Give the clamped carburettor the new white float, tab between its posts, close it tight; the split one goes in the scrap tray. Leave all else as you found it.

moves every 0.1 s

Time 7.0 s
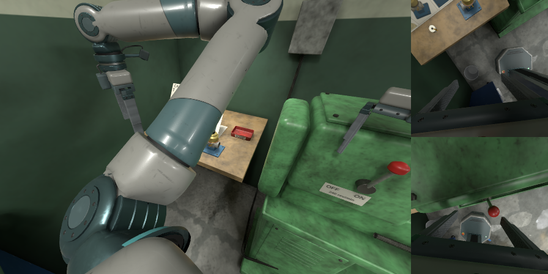C536 R608570314500600500562500421128e632530237 L442566356500600500561500421128e525497346 E552535

R499499499 L499499499
R498497499 L498498499
R499493498e500495501 L499493498e503496500
R500487498e500489501 L500487498e503490500
R501480498e500482501 L501480498e503483500
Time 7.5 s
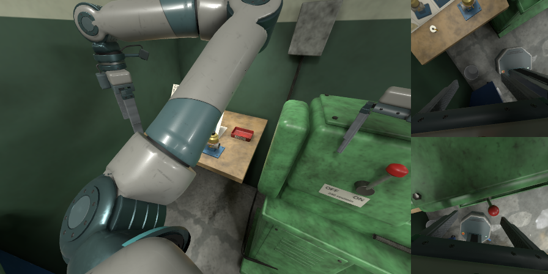C536 R608570314500600500562500421128e632530237 L442566355500600500561500421128e525498346 E552535

R500475498e500477501 L500474498e503478499
R499469498e499473501 L500468498e502475498
R499468498e498472502 L499468498e502475498
R499470498e499474502 L499470498e502477499
R500474498e500477501 L500474498e503478500
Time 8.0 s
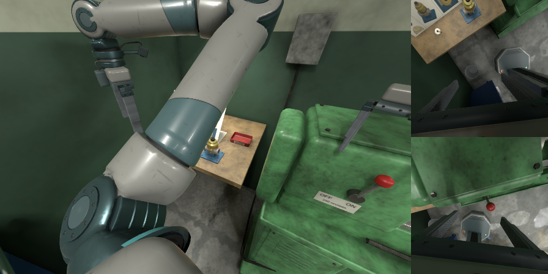C536 R608568314500600500562500421128e631530238 L442564355500600500562500421128e525498345 E552535

R500475499e500477501 L500475499e503478500
R500474499e500476501 L500474499e503477500
R500473498e500475501 L500473498e503476500
R499472498e500474501 L500472498e503475500
R500473498e500474501 L500473498e503475500
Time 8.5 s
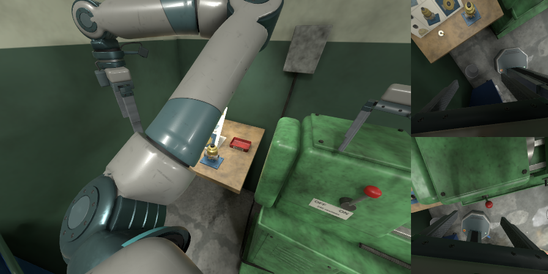C536 R608568314500600500562500421128e631529237 L442564355500600500562500421128e525497345 E552535

R500473498e500475501 L500473498e503476500
R500472498e499475501 L500472498e502476500
R500473498e500475501 L499473498e502477500
R499473498e499475501 L499473498e502477500
R499475498e500477501 L499475498e503478500
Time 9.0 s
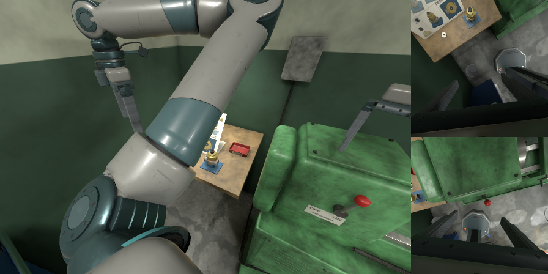C536 R608568314500600500562500421128e631530237 L442564355500600500561500421128e525498345 E552535

R499475498e500477501 L500475498e503478500
R500476498e500477501 L500475498e503478501
R500478498e501478501 L500478498e503479502
R500483498e501483501 L500483498e503482502
R500490498 L500490498
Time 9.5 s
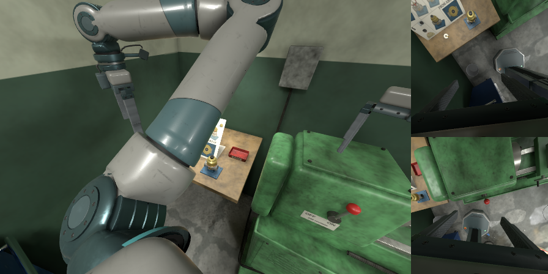C536 R608570314500600500562500421128e632530237 L442566355500600500561500421128e525497346 E552535

hold
hold
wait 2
R499498498
L499498498
hold
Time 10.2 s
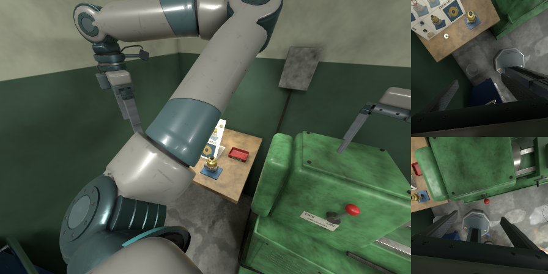C536 R608570314500600500562500421128e632530237 L442566355500600500561500421128e525497346 E552535

L498498498
L496498497499500501500e501506505
L492497495499501502500e501510508
L489496493498501503500e500514512
L487495491497501503500e498516514
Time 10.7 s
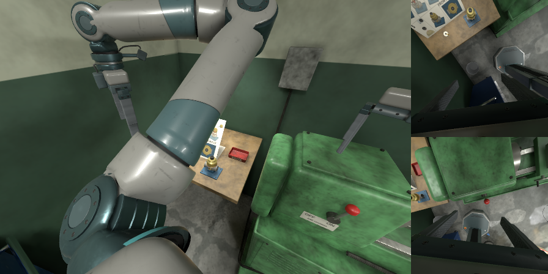C536 R608570314500600500562500421128e632530237 L439566354498600498561500421128e524499348 E552535

L484493490496501504500e496519517
L481492488496501504500e495522521
L479490486495502505500e493525523
L478488484494502506500e491528525
L477486482493502507500e490532526
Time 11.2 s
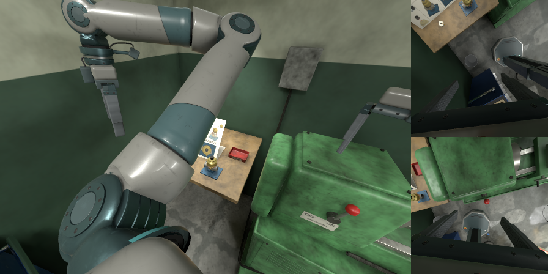C536 R608570314500600500562500421128e632530237 L431562349490599491559499419128e520507357 E552535

L477483480492502508500e487536528
L477479479491502508500e484538529
L478476477490502509500e480542530
L480473476490502509500e476544530
L483470475489502510500e474545528
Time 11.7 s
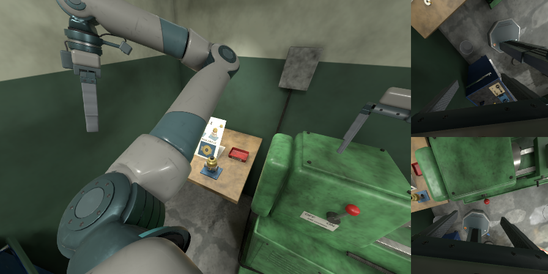C536 R608570314500600500562500421128e632530237 L421552340477595478557495418128e512523369 E552535

L487466476487502511500e472547526
L492463476486501511500e466548525
L498461477485500511500e461551524
L503459479485500511500e457551522
L509459481484500512500e453549518
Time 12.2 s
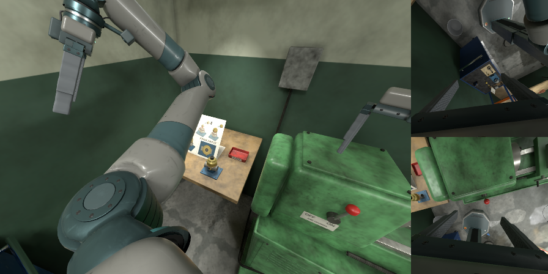C536 R608570314500600500562500421128e632530237 L419538332463584461557488418128e496542380 E552535

L515459485483499512500e451546514
L522461488482498512500e447545511
L529464492481496512500e444541507
L537468493482493513500e441539504
L546477492485488516500e439535500
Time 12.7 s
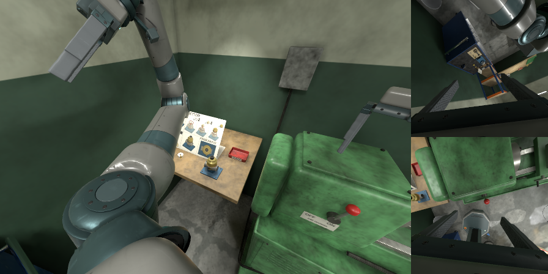C536 R608570314500600500562500421128e632530237 L430521328450562440563478425128e473560384 E552535

L558488488490481521500e438529496
L570502483496473527500e441525493
L578520480503468532500e442519490
L580539482509466537500e444515488
L576556486512468537500e445507486
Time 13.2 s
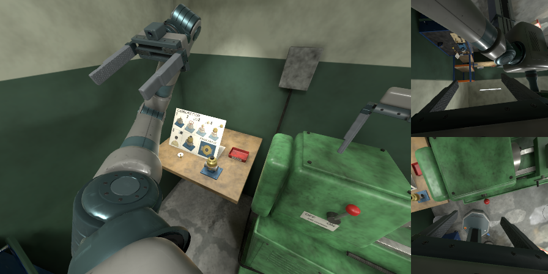C536 R608570314500600500562500421128e632530237 L460524322456538419589507455128e447571381 E552535

L569568491513472531500e453500487
L561571497513478517500e469496491
L556568502514484500500e486493496
L554561508514490486500e498492500
L553555514515496477500e505490503
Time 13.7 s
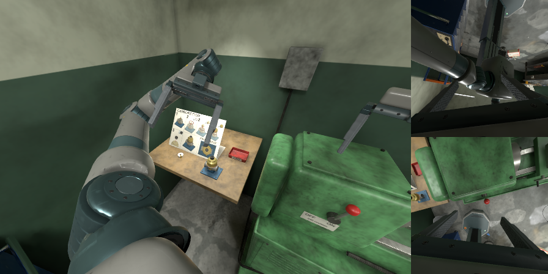C536 R608570314500600500562500421128e632530237 L489555323475547415595529488128e435570378 E552535

L550551519517500474500e509489504
L546547523518503474500e510488504
L542545527519505475500e507487503
L538543530520508477500e507486503
L535540534521509479500e507487503
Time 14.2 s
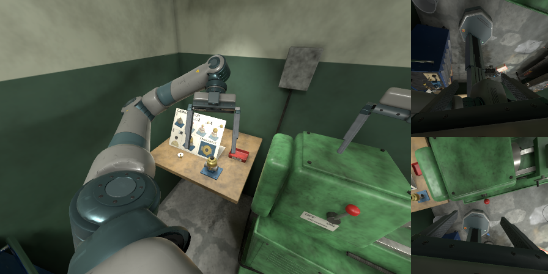C536 R608570314500600500562500421128e632530237 L507576334490572431599497483128e437566379 E552535

L532537536521511481500e510489504
L529534539521512483500e508490503
L525531540521513485500e508490503
L521526540521513487500e505489502
L518524540521514489500e505490503
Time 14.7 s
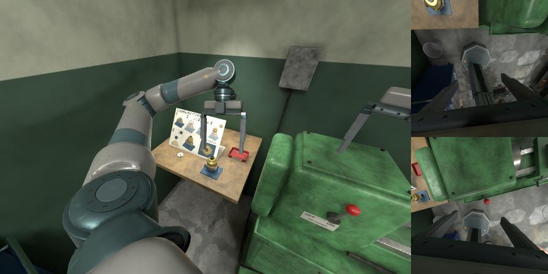C536 R608570314500600500562500421128e632530237 L518591352498590456591484462128e440560380 E552535

L516519539520514490500e507492502
Re499500502 L514516538519514492500e506491502
L511513537518514494500e505491501
L509511535516513495500e504493501
L507508531515512496500e505494501
